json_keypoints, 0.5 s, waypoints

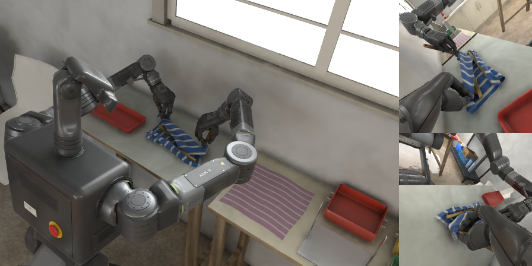R 580 -78 853, 6 3 -100, -54 84 -1, 4, tips 14 34 124, 23 52 124, 7 56 126, -10 43 56, -22 41 51. L 620 170 832, 0 -6 -100, 10 99 -6, 0, tips 13 -45 124, 25 -51 126, 7 -55 127, -10 -43 56, -22 -42 51. Base. Camera -319 -608 1757, 65 41 -64, 58 -81 7
{"right": {"points": [572.3, -81.4, 972.3, 586.6, -88.3, 852.7, 573.4, -67.7, 852.5], "thumb": [14.1, 34.5, 124.2], "index": [23.3, 51.5, 123.9], "middle": [7.3, 56.4, 125.7], "ring": [-10.4, 43.3, 55.6], "little": [-21.7, 41.5, 50.7]}, "left": {"points": [619.8, 177.1, 951.9, 620.8, 179.6, 831.6, 618.9, 159.8, 832.8], "thumb": [13.2, -44.8, 124.0], "index": [24.7, -50.9, 125.9], "middle": [7.2, -54.5, 127.2], "ring": [-9.7, -42.5, 56.0], "little": [-21.8, -41.9, 50.9]}, "base": [0.0, 0.0, 0.000]}

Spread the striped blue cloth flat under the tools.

{"right": {"points": [572.9, -78.1, 964.5, 587.2, -91.8, 845.7, 576.8, -74.8, 844.2], "thumb": [17.9, 72.8, 103.3], "index": [19.0, 34.5, 114.9], "middle": [4.8, 37.8, 116.6], "ring": [-10.7, 43.6, 55.3], "little": [-21.2, 41.4, 50.7]}, "left": {"points": [619.5, 174.5, 954.3, 620.3, 177.4, 833.9, 618.3, 157.6, 835.0], "thumb": [20.4, -83.2, 100.7], "index": [16.8, -28.1, 114.3], "middle": [3.5, -30.2, 112.2], "ring": [-9.9, -42.3, 55.9], "little": [-21.2, -40.9, 51.6]}, "base": [0.0, -0.1, 0.000]}
